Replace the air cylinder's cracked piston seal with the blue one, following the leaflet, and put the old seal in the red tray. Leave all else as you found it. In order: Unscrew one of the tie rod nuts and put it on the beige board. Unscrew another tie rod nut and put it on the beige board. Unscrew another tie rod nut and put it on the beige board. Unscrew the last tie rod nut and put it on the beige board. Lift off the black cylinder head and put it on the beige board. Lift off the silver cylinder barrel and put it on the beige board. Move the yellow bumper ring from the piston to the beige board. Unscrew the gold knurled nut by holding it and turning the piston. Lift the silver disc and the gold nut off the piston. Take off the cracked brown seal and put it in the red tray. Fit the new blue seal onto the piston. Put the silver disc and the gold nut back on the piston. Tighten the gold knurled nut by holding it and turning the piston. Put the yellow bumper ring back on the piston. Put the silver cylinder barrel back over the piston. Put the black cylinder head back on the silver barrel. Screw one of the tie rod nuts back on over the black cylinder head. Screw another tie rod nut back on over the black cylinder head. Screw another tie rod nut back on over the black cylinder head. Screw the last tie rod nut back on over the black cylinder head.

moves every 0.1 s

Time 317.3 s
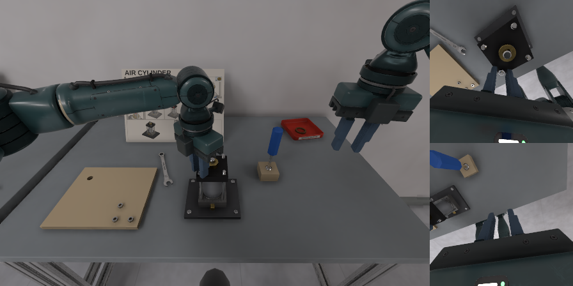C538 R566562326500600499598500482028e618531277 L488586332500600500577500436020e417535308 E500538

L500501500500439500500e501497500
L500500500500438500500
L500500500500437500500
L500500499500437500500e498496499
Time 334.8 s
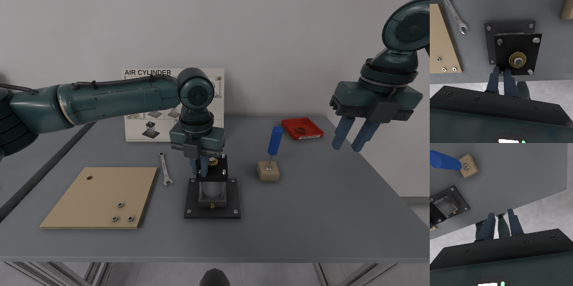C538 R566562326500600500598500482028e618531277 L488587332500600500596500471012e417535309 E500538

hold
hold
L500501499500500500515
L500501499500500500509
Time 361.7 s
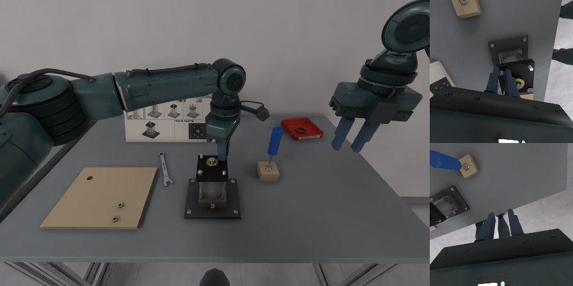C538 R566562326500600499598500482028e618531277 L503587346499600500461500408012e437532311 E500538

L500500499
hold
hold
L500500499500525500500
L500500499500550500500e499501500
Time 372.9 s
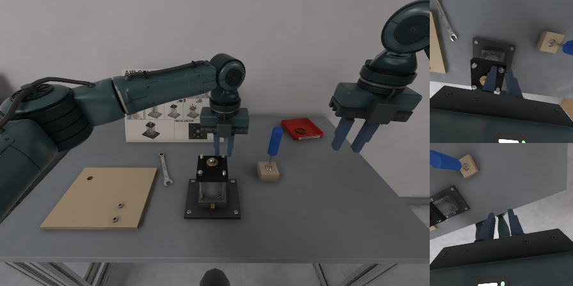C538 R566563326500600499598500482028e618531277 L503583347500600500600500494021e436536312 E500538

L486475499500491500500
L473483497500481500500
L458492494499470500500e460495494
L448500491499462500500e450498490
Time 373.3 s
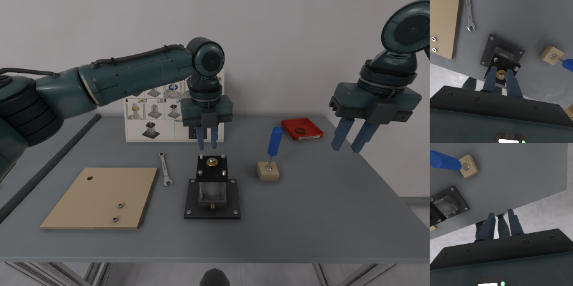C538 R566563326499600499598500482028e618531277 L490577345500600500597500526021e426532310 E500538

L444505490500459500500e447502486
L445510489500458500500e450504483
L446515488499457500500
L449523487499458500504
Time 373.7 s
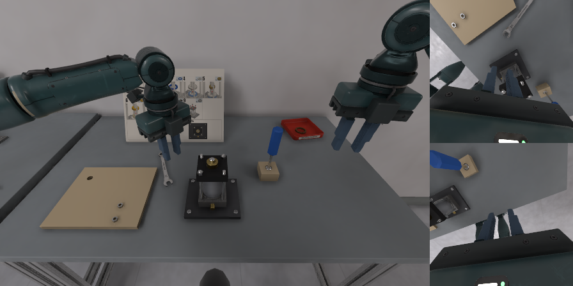C538 R566562326499600499598500482028e618531277 L467581340501600500565499576021e405533303 E500538

L452532486499458500500
L454537487499458501497
L456538489499459501500
L458538491500460500500e471513474
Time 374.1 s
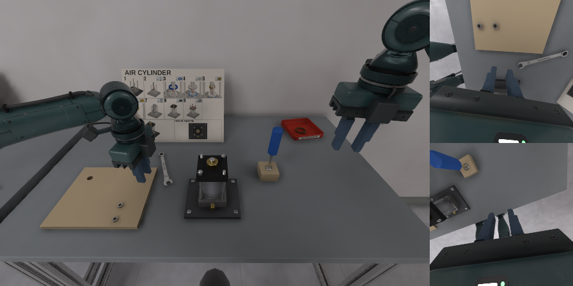C538 R566562326499600499598500482028e618531277 L448596335500600500510500599022e389541293 E500538

L459536491500460500500e473511473
L462532491500463500500e478511475
L465528492500467500500e481508477
L473520495500475500504e487505483
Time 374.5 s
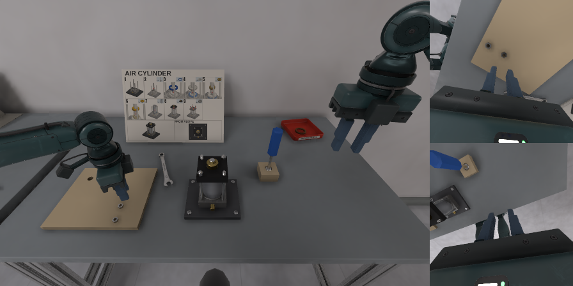C538 R566563326500600499598500482028e618531277 L433609332500600500461500592022e379545283 E500538

L482513496500484500500
L490507498500491500500
L495504499500496500497
hold
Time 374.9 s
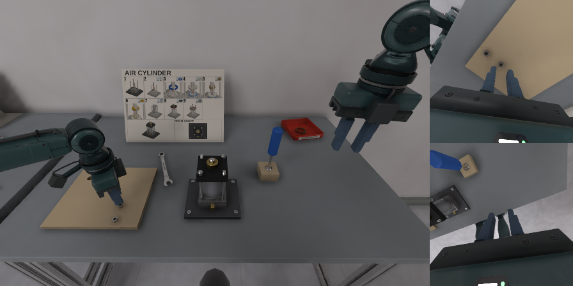C538 R566562326500600499598500482028e618531277 L429612331501600500450500586023e376546279 E500538

hold
L500500500
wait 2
L500510498499501500500
L500519497
L499520497500501500500
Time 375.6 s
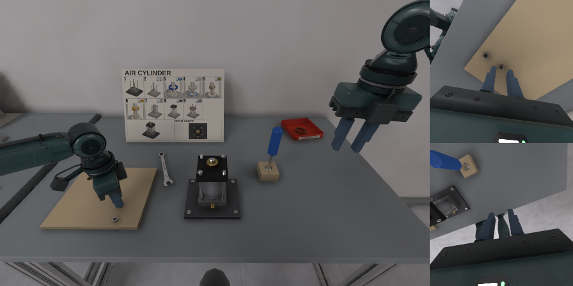C538 R566562326500600499598500482028e618531277 L429616331501600499451501587023e376548279 E500538

L499515499
L500509500
L500505500
hold
hold
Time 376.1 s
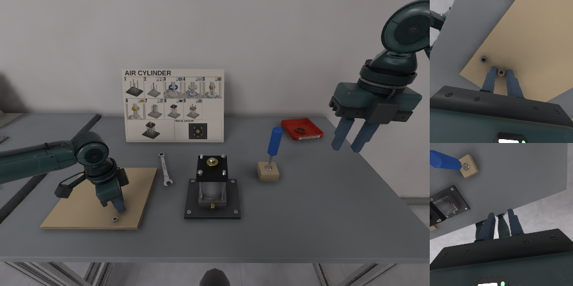C538 R566562326500600500598500482028e618531277 L429620331500600500451500587023e376549279 E500538

L500502500500500500477
hold
hold
hold
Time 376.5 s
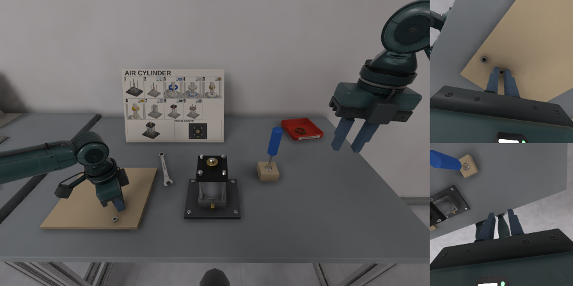C538 R566562326500600500598500482028e618531277 L429620330500600500451500587012e376549279 E500538

hold
hold
L500490501
L502478502500497500500
L512465504500486500500
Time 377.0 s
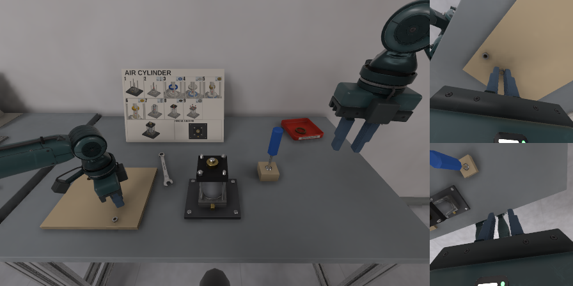C538 R566562326500600499598500482028e618531277 L429614331501600500448500585012e376548279 E500538

L524459506500473500500
L534462509499462500500e519487525
L538468511499455500500e523487528
L542471511500452500500e528488530
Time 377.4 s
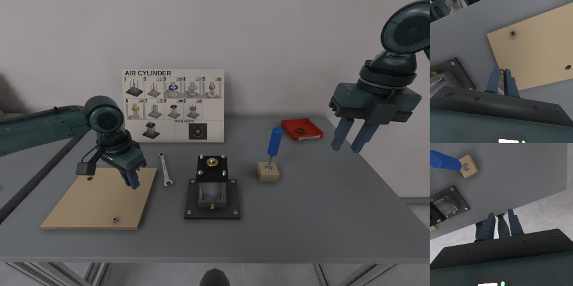C538 R566563326500600499598500482028e618531277 L444600335500600500410500544012e383543287 E500538

L544471509500452500500e530490529
L544469508500452500500e531487526
L544469509500451500500e532485524
L543472510500452500500e534486522
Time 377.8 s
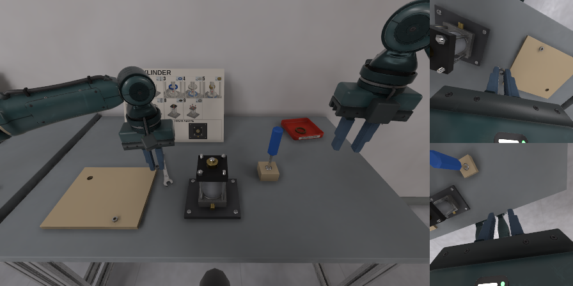C538 R566562326500600499598500482028e618531277 L462587338500600500403500477012e396538299 E500538

L544477511500452500500e539487522
L545484512500451500500e541489520
L546489513501452500500
L542498513501458500500
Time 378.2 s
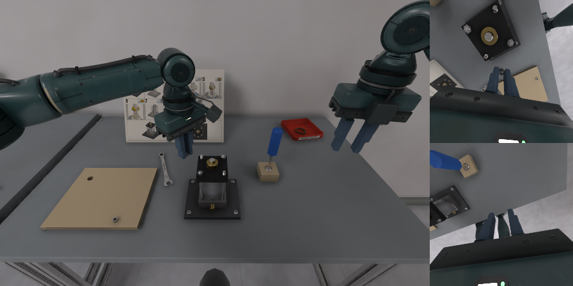C538 R566563326500600499598500482028e618531277 L481581343499600500439499421012e413533307 E500538

L535504512501466499500
L520508508501479499500
L508509504500490499500
L501507502500497500500
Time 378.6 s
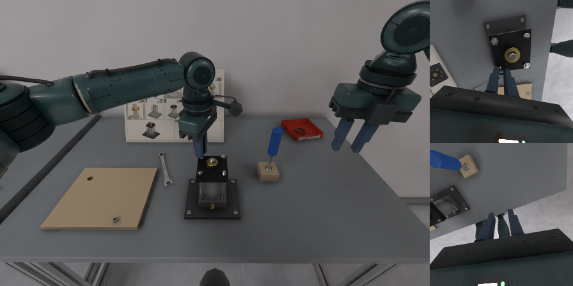C538 R566563326500600499598500482028e618531277 L488584346500600500462500408012e422534310 E500538

hold
L500501501
hold
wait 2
L500501501
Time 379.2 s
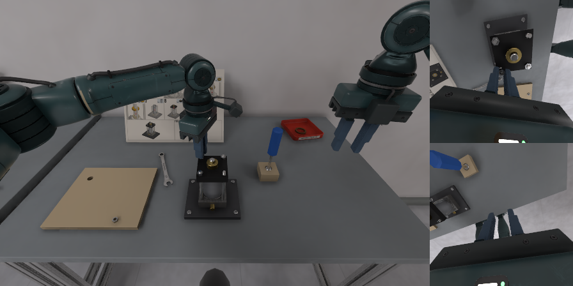C538 R566563326500600499598500482028e618531277 L488584346500600500462500408012e423535310 E500538

L499503502
L500504502
L500504501
L500504500
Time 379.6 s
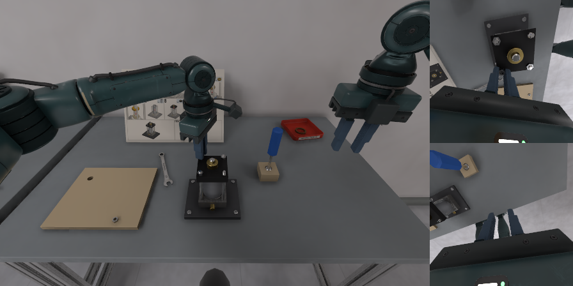C538 R566563326500600499598500482028e618531277 L488586347500600500462500408012e423536310 E500538

L500504500
hold
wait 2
L500501501
L500502501500504500500
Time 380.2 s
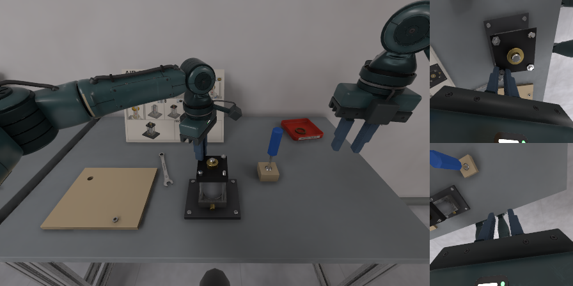C538 R566563326500600499598500482028e618531277 L488587347500600500462500408012e423536310 E500538

L500502501500525500500e498499499
L500502500500548500500
L500502500500560500500
L500502500500563500500
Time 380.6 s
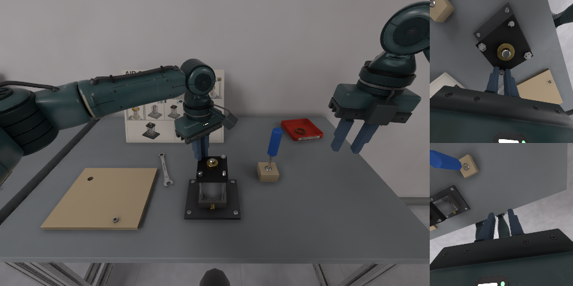C538 R566563326500600499598500482028e618531277 L488587347500600500418500442012e423537310 E500538

L500502500500563500500e500501500
L499501499500563500500
L499501499500563500500
L499501499499563500500e500499500
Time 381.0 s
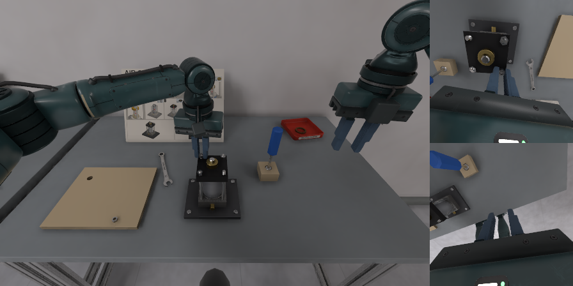C538 R566562326499600499598500482028e617531277 L488586347501600501404500528012e422537310 E500538

L499501499499563501500
L499501499500564501500
L499500499500564501500
L499500500500563501500
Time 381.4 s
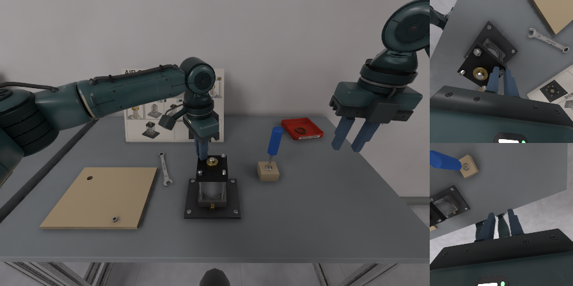C538 R566562326500600499598500482028e617531277 L488586347500600500462500592012e423537310 E500538

L499500500500563500500e500498500
L499500500500563500500
L499500501500563501500
L499500501500562501500
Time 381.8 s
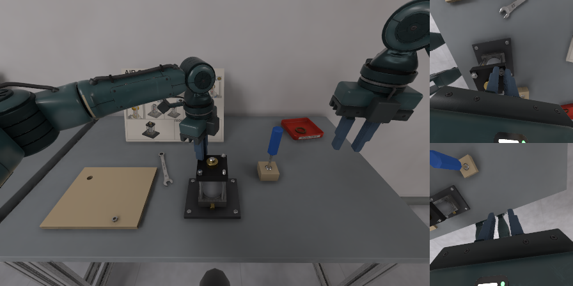C538 R566562326500600499598500482028e617531277 L488586347500600499549500587012e423537310 E500538

L499500501501562500500e499500500
L499500501501562500500
L499500501500562500500
L500499501500562500500e501498500
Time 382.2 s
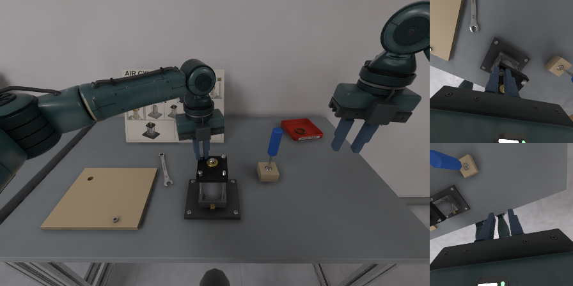C538 R566563326500600499598500482028e618531277 L488587347500600500599500516012e423539310 E500538

L500499501500563500500
L500499501501561500500
L500499501501553499500
L500499501500541499500
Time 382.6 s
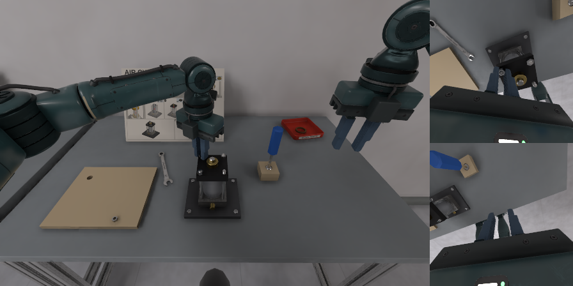C538 R566562326500600500598500482028e618531277 L488586347500600500578500437012e423538310 E500538

L500499501500525500500
L500499501500512500514
L500499501500504500508
L500500500
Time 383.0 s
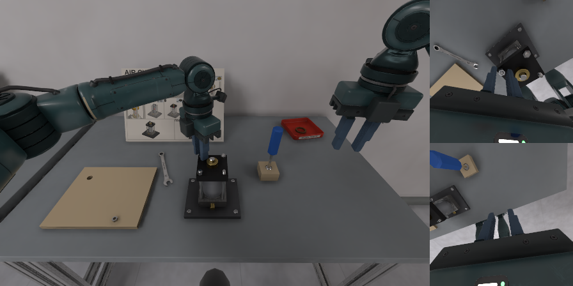C538 R566562326500600499598500482028e617531277 L488586347500600500560500420024e423538310 E500538

hold
L500501499500495500500e500495500
L500500500500475500500
L500499500500452500500
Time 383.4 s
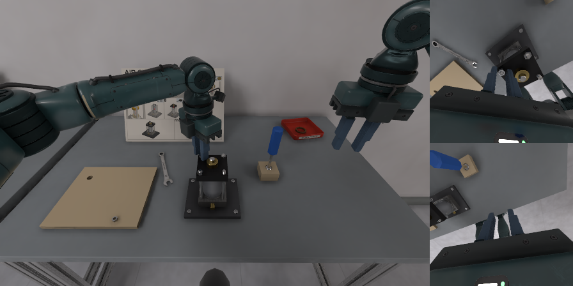C538 R566562326500600499598500482028e617531277 L488586347500600500571500429020e423537310 E500538

L500500500500440500500
L501501500500438500500
L501501500500437500500e500499500
L500500500500437500500
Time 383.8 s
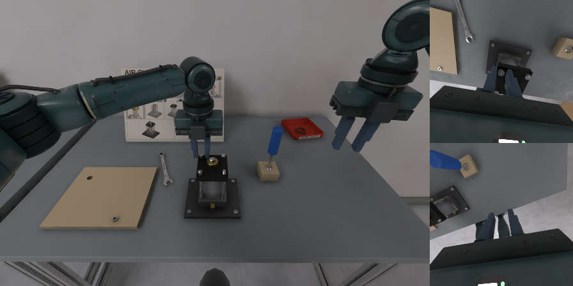C538 R566562326500600499598500482028e618531277 L488586347500600500600500509020e423538310 E500538

L499499500500437500500
L499500499500437500500e499499500
L500500500500437500500
L500500500500437500500e500497500
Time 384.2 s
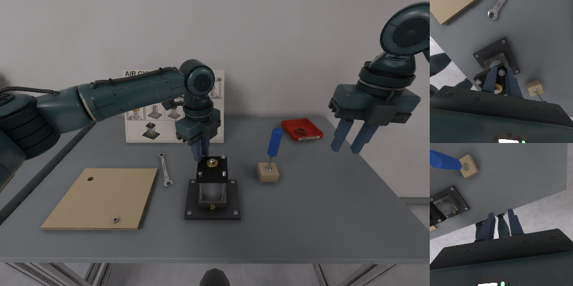C538 R566563326500600499598500482028e618531277 L488587347500600500555500583020e422539310 E500538

L500501500500437500500
L500500500500438500500
L500500500500437500500e501496500
L500499500499437500500
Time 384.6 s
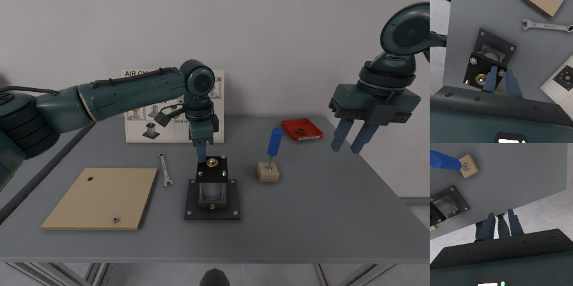C538 R566563326500600499598500482028e618531277 L488587347500600500469500595020e422537310 E500538

L500499501500438500500
L500500501500438500500
L500500500500438500500e500499500
L500500500500437500500
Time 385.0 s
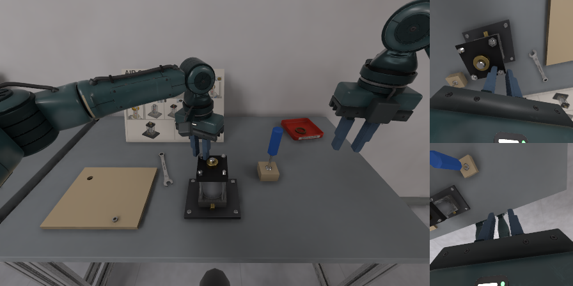C538 R566562326500600499598500482028e618531277 L488586347500600500406500535020e423537310 E500538

L501500500500437500500e501496500
L501501499500437500500
L500499500500438500500
L500500500500439500500
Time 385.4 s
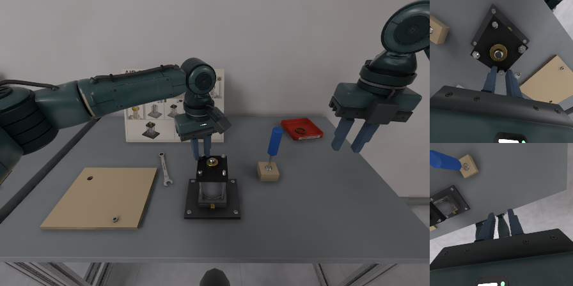C538 R566563326500600499598500482028e618531277 L488586347500600500414500449020e423536310 E500538

L500500500500447500500e499496499
L501500500500459500500
L500500500500475500500
L500500500500488500480
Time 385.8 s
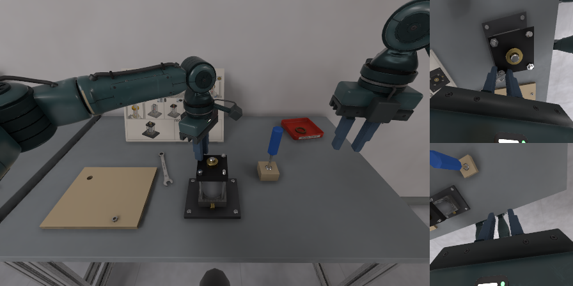C538 R566562326500600500598500482028e617531277 L489586347500600500458500409020e423534310 E500538

hold
L500500500
hold
hold
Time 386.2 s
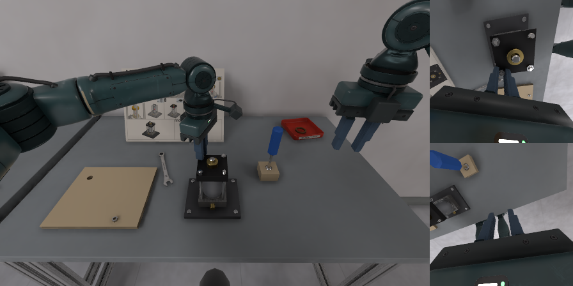C538 R566562326500600499598500482028e618531277 L488586347500600500462500408012e423535310 E500538

hold
L500500500500525500500
L500500500500550500500
L500500500500562499500e499500500
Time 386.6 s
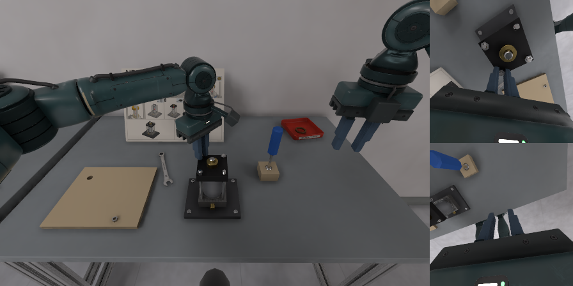C538 R566562326500600499598500482028e618531277 L488586347500600500425500434012e423535310 E500538

L500500500500562499500
L500500500500562500500
L500500500500562500500
L501500500500563500500e500502500
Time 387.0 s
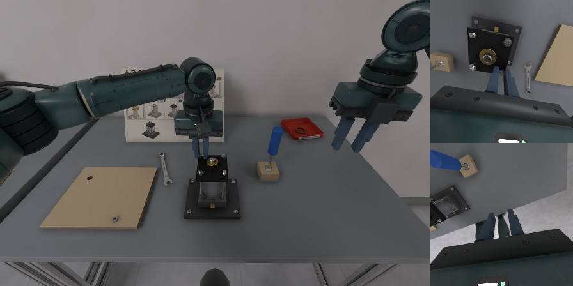C538 R566562326500600499598500482028e618531277 L488586346500600500401500517012e423536310 E500538

L500500500500563500500
L501500500500563500500
L501500500500562500500e501498500
L501500500500563500500
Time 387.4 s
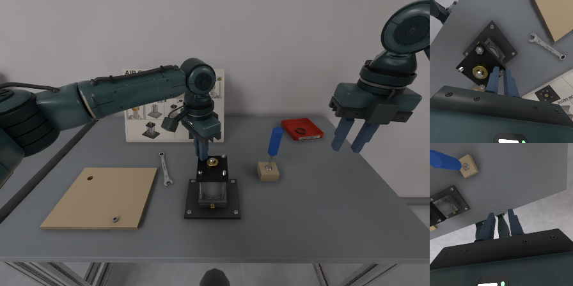C538 R566562326500600499598500482028e618531277 L488586347500600500452500588012e423537310 E500538

L500500500500563500500
L500500500500562500500
L500500500500562500500e500499500
L500500500500563500500
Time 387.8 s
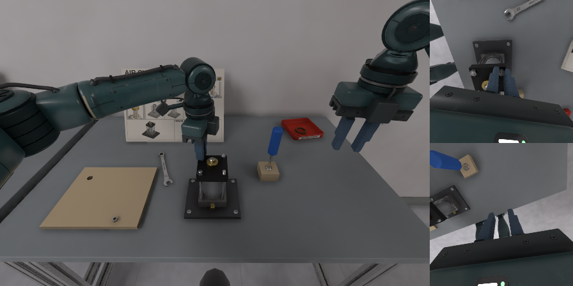C538 R566562326500600499598500482028e618531277 L488586347500600500539500592012e423537310 E500538

L500500499500563500500
L500500500500562500500
L499500500500563500500e499501500
L499500500500563500500
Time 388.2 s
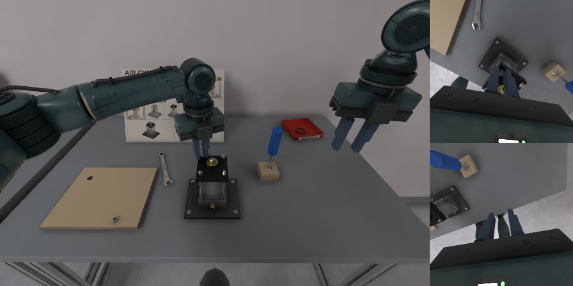C538 R565563326500600499598500482028e618531277 L488587347500600500596500527012e423538310 E500538

L499500500500563500500
L499500500500562500500e500498500
L499500500500561500500
L499500500500552500500
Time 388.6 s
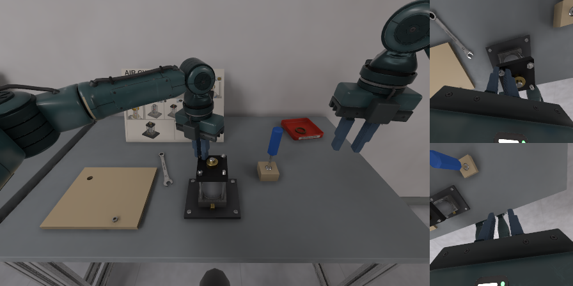C538 R566562326500600499598500482028e618531277 L488586347500600500583500444012e423538310 E500538

L499500500500541500500
L499499500500525500500
L500499500500512500515
L500499500500504500508
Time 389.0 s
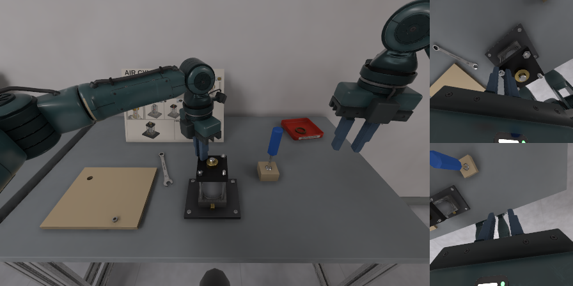C538 R566562326500600499598500482028e618531277 L488586347500600500561500421017e423538310 E500538

hold
hold
L500500500500495500500
L500500500500475500500e500497500
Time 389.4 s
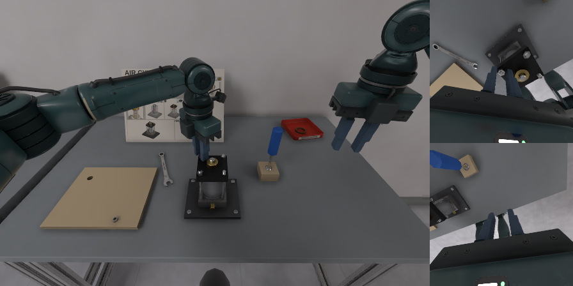C538 R566562326500600499598500482028e618531277 L488586347500600500565500424020e423538310 E500538

L500501500500452500500
L500500500500440500500
L500501500500438500500e500500500
L500500500500437500500
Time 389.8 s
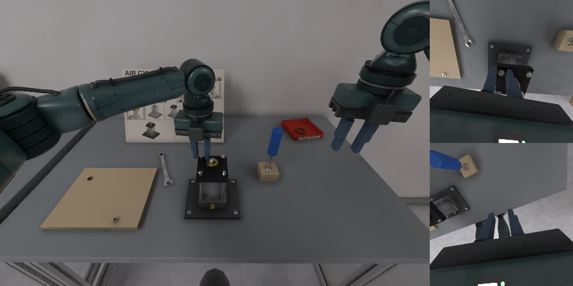C538 R566563326500600499598500482028e618531277 L488587347500600500600500498020e423539310 E500538

L500499500500437500500e501496500
L500500500499438500500
L500500500500438500500
L500500499500437500500
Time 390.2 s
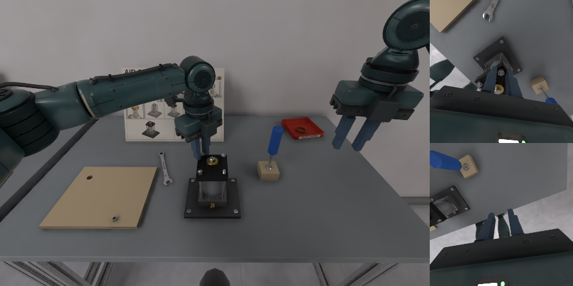C538 R566562326500600500598500482028e617531277 L488586347500600500564500577020e423537310 E500538

L500501499500437500500e500497500
L500501500500438500500
L500500501500437500500
L500500500500436500500
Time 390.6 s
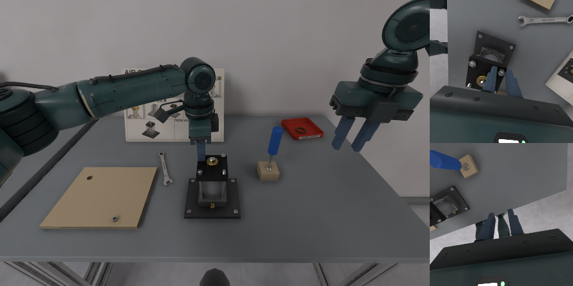C538 R566562326500600499598500482028e617531277 L488586347500600500480500598020e423537310 E500538

L500500500500437500500e500498500
L500500499500437500500
L500499500500438499500
L500500500500438499500e500497500
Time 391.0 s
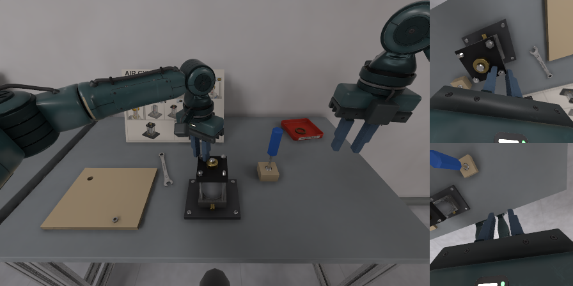C538 R566563326500600499598500482028e618531277 L488587346500600500411500545020e423537310 E500538

L500500500500437500500
L500500500500438500500
L500500500500438500500
L500500500500437500500e500499500
